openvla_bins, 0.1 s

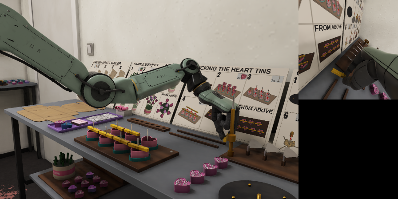R 266 122 887, 8 99 12, 80 1 -60, 0, tips 19 44 149, 22 67 151, 8 54 76, -14 51 68. Base. Camera 329, 0 -98 -19

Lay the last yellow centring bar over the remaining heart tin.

125 127 130 121 133 122 1 128 128 128 128 128 128 128 128 128 128 128 128 128 128 128
